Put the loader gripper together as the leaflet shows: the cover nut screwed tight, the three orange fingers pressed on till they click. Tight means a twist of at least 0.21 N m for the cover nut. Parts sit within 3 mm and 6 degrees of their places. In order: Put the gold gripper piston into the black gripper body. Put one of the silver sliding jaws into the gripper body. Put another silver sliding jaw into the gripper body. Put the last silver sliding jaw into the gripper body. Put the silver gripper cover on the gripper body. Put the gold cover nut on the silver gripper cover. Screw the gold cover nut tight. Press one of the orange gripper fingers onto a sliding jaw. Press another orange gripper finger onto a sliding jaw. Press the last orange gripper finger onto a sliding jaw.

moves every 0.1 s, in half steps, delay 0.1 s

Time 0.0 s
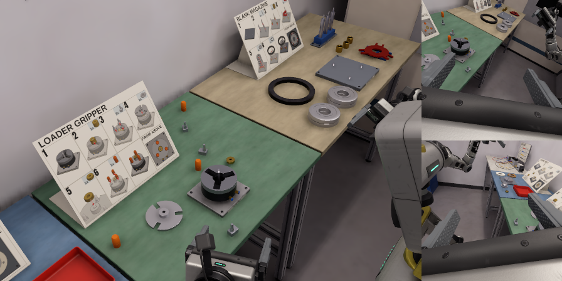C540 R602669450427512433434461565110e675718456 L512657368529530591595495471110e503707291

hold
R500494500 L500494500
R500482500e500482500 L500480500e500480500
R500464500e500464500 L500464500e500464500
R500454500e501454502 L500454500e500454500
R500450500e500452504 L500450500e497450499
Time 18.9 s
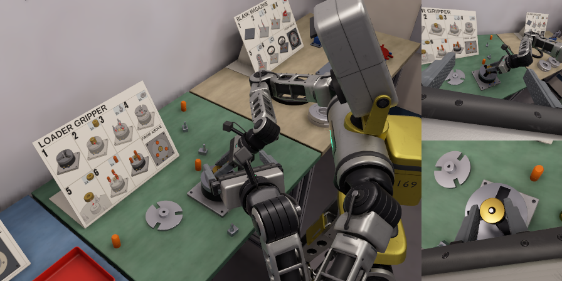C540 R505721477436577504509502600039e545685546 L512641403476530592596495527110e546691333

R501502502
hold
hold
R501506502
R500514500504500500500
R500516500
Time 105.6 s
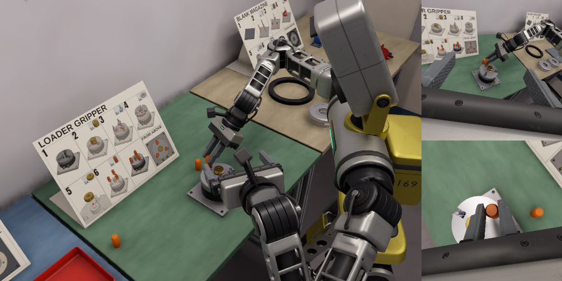C540 R497715482446578469450500586020e560665563 L512641403476530592596495527110e547691333

R500522500
R501524502
R500528500
R500528500
R501524502
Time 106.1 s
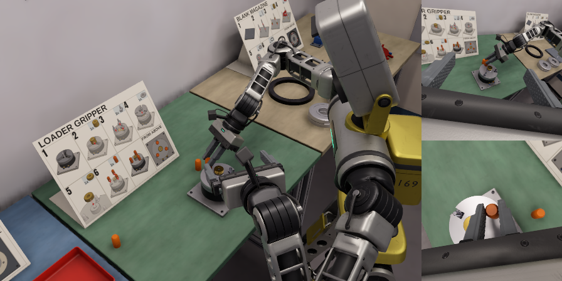C540 R497716482444577468450499586020e560667563 L513641403475530592596495527110e547691333

R501510502
R501498502e494484496
R500494500e494484496
Re496494497
hold
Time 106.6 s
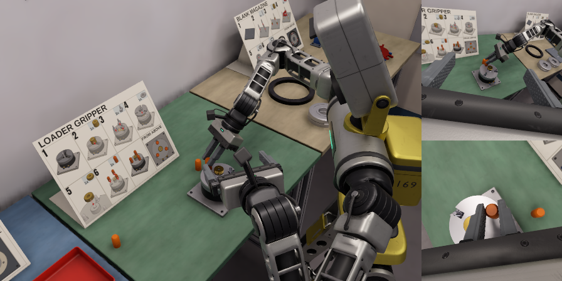C540 R497716482446578469450500587020e560665563 L512641403476530592596495527110e546691333

hold
R502494499500500500510
R503494501500500500509
R503498501
hold
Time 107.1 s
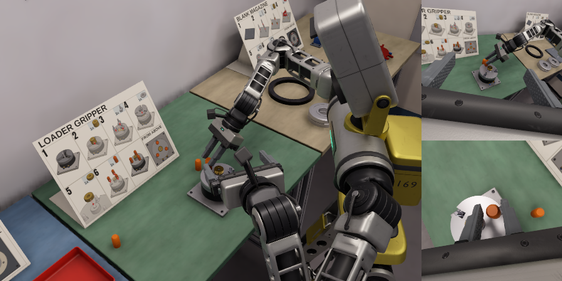C540 R497715482446578469450500587029e560665563 L512641403476530592596495527110e546691333

R500498500
R500476500
R498458505500502500500
R484472535503510496500
R470500565503520492500
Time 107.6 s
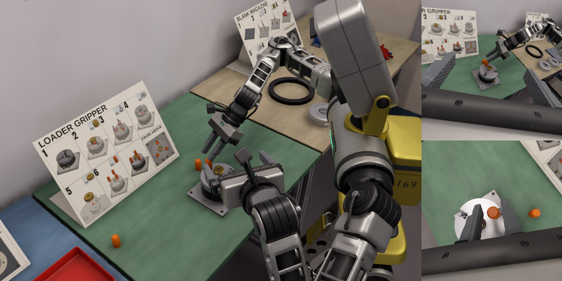C540 R496709483446578470451500587029e560663563 L512641403476530592596495527110e546691333

R465532576503522492500
R465558574503518492500
R472572559504514494500e506516504
R481574543504512496514
R488562526501508497500
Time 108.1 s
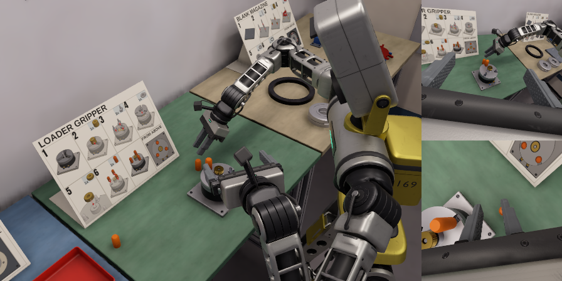C540 R488722502447583481467500594029e564665566 L512641403476530592596495527110e546691333

R494548514
R498526505
hold
hold
hold
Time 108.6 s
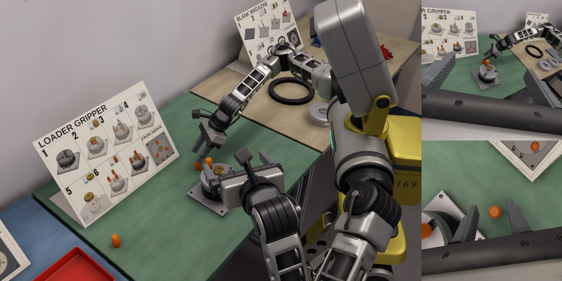C540 R487731504448583482469501595043e564669565 L512641403476530592596495527110e546691333

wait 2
R501524502
R501544502502502499500
R501540502
R500522500
R500510500
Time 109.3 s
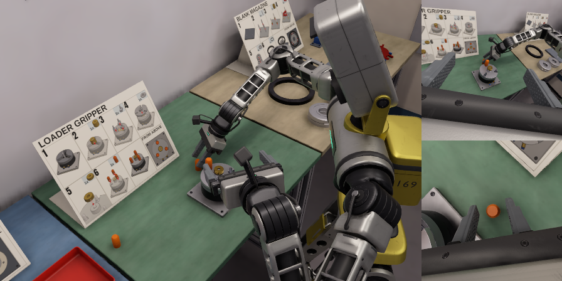C540 R487737505448584484470500595043e563672565 L512641403476530592596495527110e546691333

hold
hold
R500498500500500500460
R500498500500500500460
R500500500501500502464
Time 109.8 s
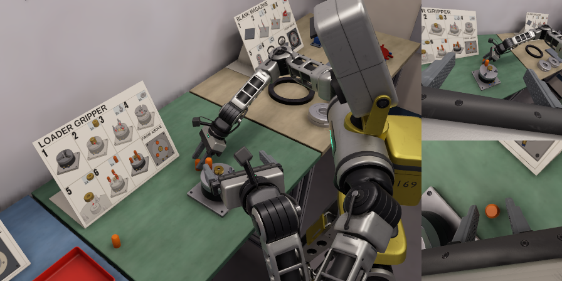C540 R487739505448584484470500595036e563673564 L512641403476530592596495527110e546691333

hold
R501496502
R508478503
R516454501
R534436496499498498500e524468517
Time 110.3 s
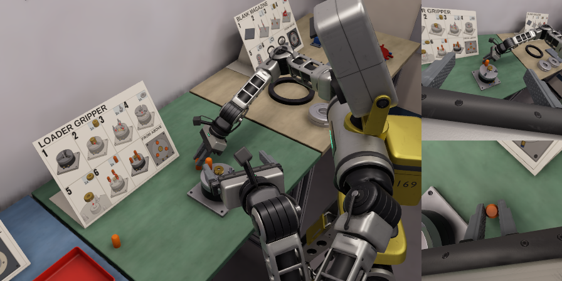C540 R488736505447583484470499595020e564672565 L512641403476530592596495527110e546691333

R551426490e530464519
R560424476500498500500
R561426460
R556432442
R550440430500498500500
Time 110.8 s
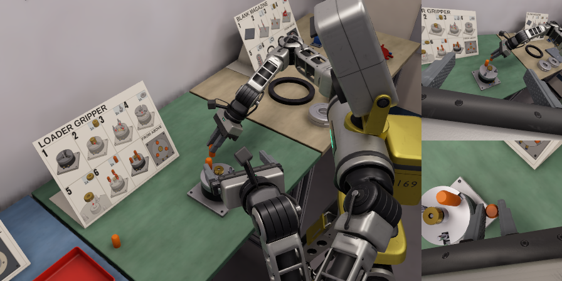C540 R501717500447583483469500595020e570664569 L512641403476530592596495527110e546691333

R542454418
R533468410499498498500e424470447
R517486409e417476434
R500504417500498500500
R488516437
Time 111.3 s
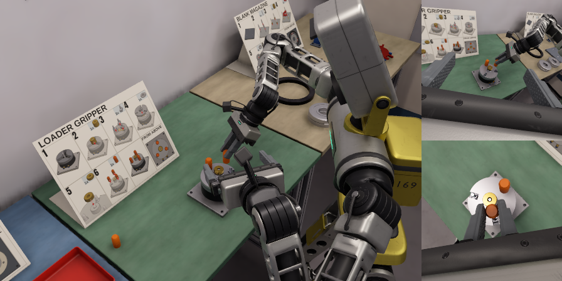C540 R511706477448584482467500594020e553658558 L512641403476530592596495527110e546691333

R482520460500498500500
R487512479
hold
hold
hold
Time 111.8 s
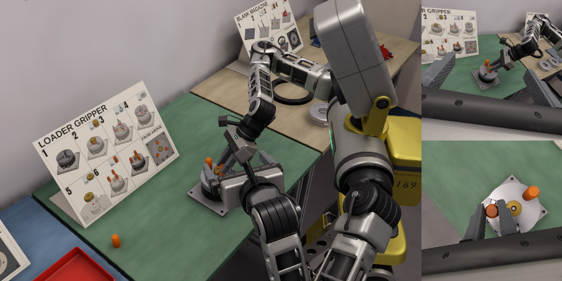C540 R508709467448584482466500594020e544659549 L512641403476530592596495527110e546691333

R484506495
R470512490
R476512492
R489510496
R497512499
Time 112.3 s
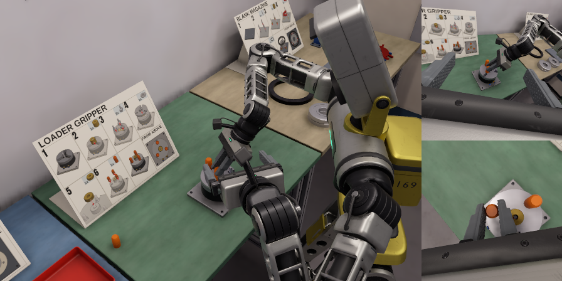C540 R503711466448584482466500594020e542661547 L512641403476530592596495527110e546691333

R500514500
R500518500
R500522500
R500522500
R500522500
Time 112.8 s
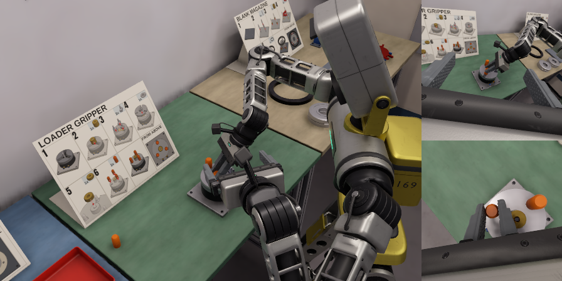C540 R503716466448583482466500594020e542664547 L512641403476530592596495527110e546691333

R500524500
R500528500
hold
R501524502500500496500
R501510502e500494500
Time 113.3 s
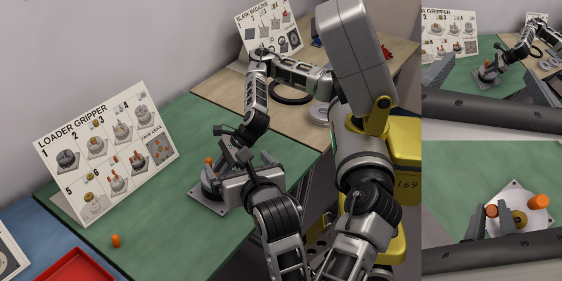C540 R503716465446582481466499594020e542665547 L513641403475530592596495527110e546691333

R500498500
R500494500
hold
hold
R502494499500500500510
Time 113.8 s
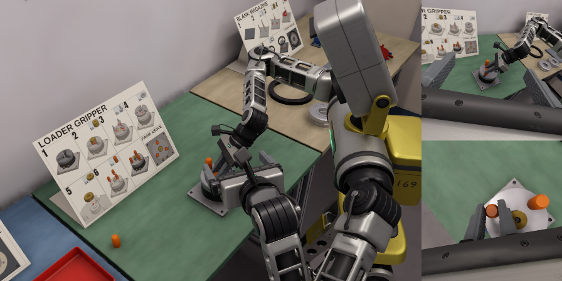C540 R503716466448583481466500594020e542663547 L512641403476530592596495527110e546691333

R502494499500500500509
hold
hold
R501488502 L485504505497496499460
R501464502 L461506511495490498460
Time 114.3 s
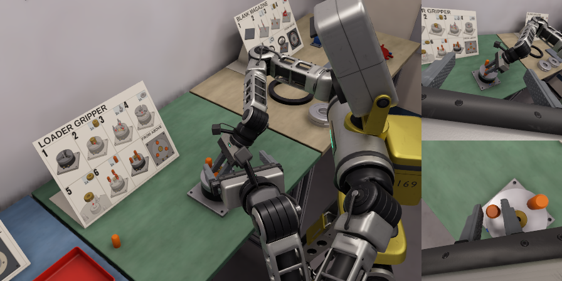C540 R503715465448583481466500594029e542663547 L512641403475530592596495528109e546691333

R492454520 L437512518489482496460
R477462556 L420524523485474496474
R466480584 L410534525484470495500e471476513
R461498596 L404542526483468493500
R459510597 L403552525485468492500
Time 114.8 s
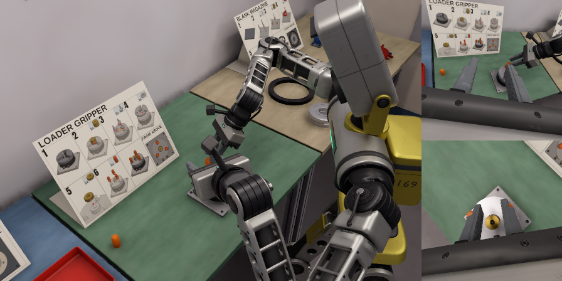C540 R498706479448583481466500594029e550659555 L492647409459542581588496547044e542684333

R461518596e561508545 L406558523485468492500
R465526590e551508535 L411564523487470491500
R467532582 L413568524487472491500
R473534567 L415570523488472490500
R481534547 L419576521488472490500
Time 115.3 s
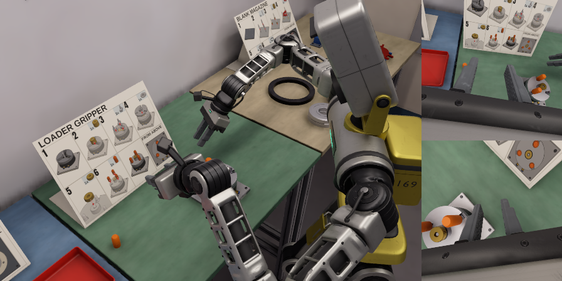C540 R489713504448583481466500594029e565662566 L467664416443557560571497570044e532683342

R490526525 L425578520489472492500
R496512509 L429582518491472491500
L431586519492474488500
L435590517492474488500
L438592516493474490500
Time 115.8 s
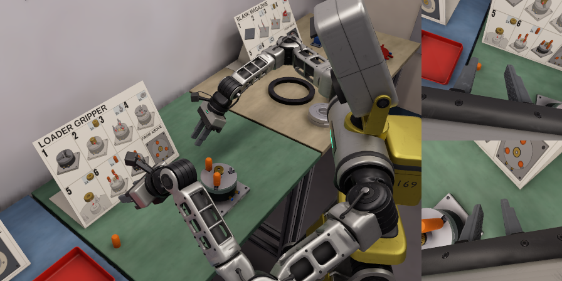C540 R487717509448583481466500594029e568665568 L447686422437567539551499586044e524687355

L445594515495474489500
L449598515495474489500
L454602512494474488500
L461600511496478488500
L469594509498482492500
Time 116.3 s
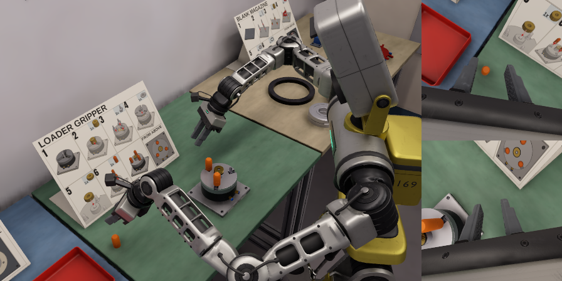C540 R487717509448583481466500594029e568665568 L432715426438576518528500596044e519693372

L477584507498488496500
L483566506
L491544505
L496520502
hold
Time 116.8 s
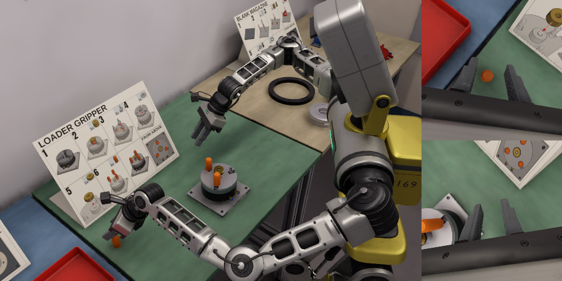C540 R487717509448583481466500594029e568665568 L428730427438578514523500597044e519696378

hold
hold
L507508496502500499500
L512516492
L508526494
L504532498
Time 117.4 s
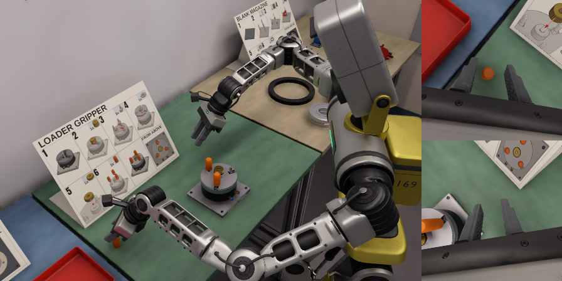C540 R487717509448583481466500594029e568665568 L429732427439578515523499597044e520698376

L500528500
L500520500
hold
hold
L500500500500500500460
